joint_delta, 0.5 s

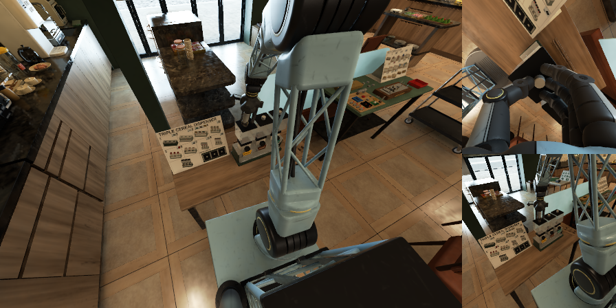R joints 1 17 -11 116 8 43 18, 625 -102 345, 9 2 -100, 81 -59 6, 18, tips 0 -20 175, 30 11 176, 0 21 178, -30 12 176. Torso joints 555. Base. Camera 9 182 937, 57 -18 -80, -30 -96 0

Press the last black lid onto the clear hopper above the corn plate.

R499499500500498501501508t500495500i500504500m500505500r500504500 B500500500
